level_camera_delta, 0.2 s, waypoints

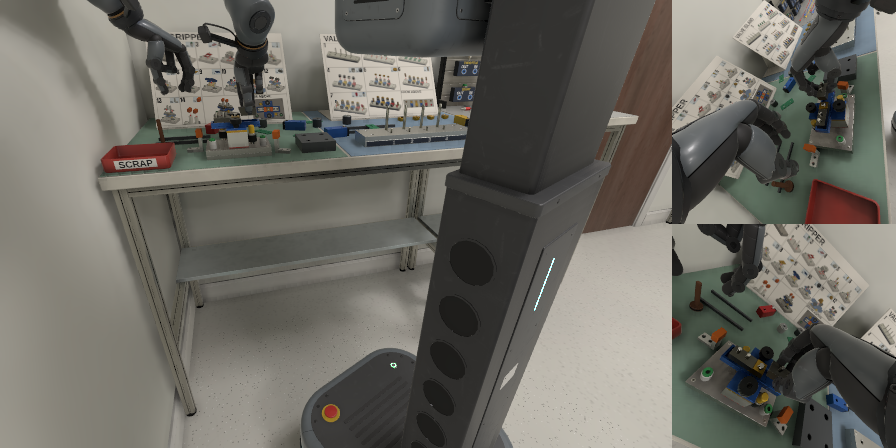R -209 145 848, -2 100 3, -29 -4 96, 14, tips 16 32 123, 25 62 125, 6 62 124, -13 42 57. L -362 99 821, 0 100 0, -52 0 -85, 36, tips 17 -21 124, 26 -73 125, 6 -73 124, -13 -40 66. Base. Camera 1104, 0 48 88, 100 -1 0

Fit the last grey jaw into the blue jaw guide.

R499507499509499503486t502518494i499490497m500492496r500499501 L501500500500499500501t500501500i500500500m500500500r500500500 B500500500
